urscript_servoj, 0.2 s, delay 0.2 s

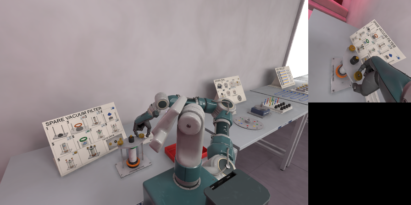R joints 122 52 -96 115 108 -62 13, 460 -53 181, -1 1 -100, 61 79 0, 23, tips 15 20 124, 15 73 125, 6 44 74, -10 40 66, -22 40 59. Torso joints 564. Base. Camera -204 253 657, 80 -47 -37, -51 -86 -2
servoj([2.1242, 0.9026, -1.6829, 2.0101, 1.8849, -1.0852, 0.2351])
rq_move(193)
set_thumb([0.015, 0.020, 0.124])
set_index([0.015, 0.073, 0.125])
set_middle([0.006, 0.044, 0.074])
set_ring([-0.010, 0.040, 0.066])
set_little([-0.022, 0.040, 0.059])
set_torso([0.564])
set_base([0.000, 0.000, 0.0000])

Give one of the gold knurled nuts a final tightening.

servoj([2.1244, 0.9018, -1.6825, 2.0092, 1.8850, -1.0854, 0.2357])
rq_move(210)
set_thumb([0.015, 0.026, 0.125])
set_index([0.015, 0.071, 0.126])
set_little([-0.021, 0.040, 0.059])
set_base([0.000, 0.000, 0.0004])
